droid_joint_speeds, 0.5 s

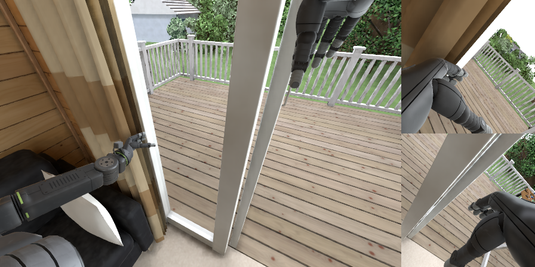R joints 158 11 -109 88 122 -81 69, 410 33 1421, 0 0 -100, 100 0 0, 81, tips 13 -10 103, 18 89 104, 3 89 105, -11 90 102, -24 88 86. L joints -36 67 17 108 148 23 9, 509 484 1056, 89 -42 -16, -41 -91 7, 81, tips 13 10 103, 18 -89 104, 3 -90 105, -11 -90 102, -24 -88 86. Torso joints 805. Camera 129 42 1490, 71 37 -60, 46 -89 0

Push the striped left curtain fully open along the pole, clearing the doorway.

[0.00, 0.00, 0.00, 0.00, 0.00, 0.00, 0.00, 0.00, 0.000, 0.000, 0.000, 0.000, 0.000, 0.000, 0.000, 0.000, 0.000, 0.000, 0.000, 0.000, 0.000, 0.000, 0.000, 0.01, 0.00, 0.03, -0.11, -0.04, -0.09, 0.05, 0.00, 0.000, 0.000, 0.000, 0.000, 0.000, 0.000, 0.000, 0.000, 0.000, 0.000, 0.000, 0.000, 0.000, 0.000, 0.000, 0.000]
